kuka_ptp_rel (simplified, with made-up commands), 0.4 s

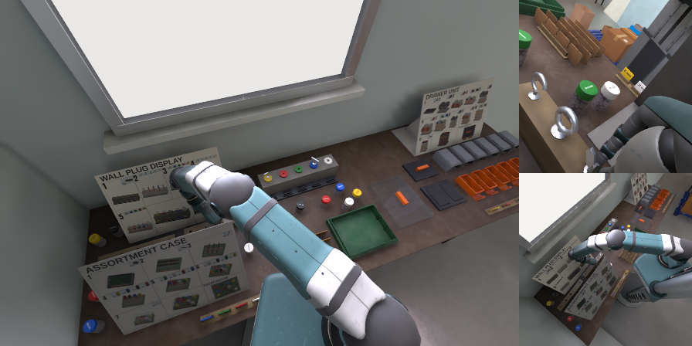R joints -59 77 56 84 -168, 336 421 67, 10 -8 -99, -65 -76 0, 0, tips 15 37 125, 16 57 126, 7 44 75. Torso joints 768. Base. Camera 11 189 910, 56 12 -82, 21 -98 0

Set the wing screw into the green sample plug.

PTP_REL {A1 -0.02, A2 -0.74, A3 0.70, A4 0.02, A5 0.02}
SET_thumb({thumb_x 0.9, thumb_y 5.8, thumb_z -2.7})
SET_index({index_x 0.6, index_y -3.5, index_z -2.1})
SET_middle({middle_x 0.0, middle_y -0.1, middle_z -2.6})
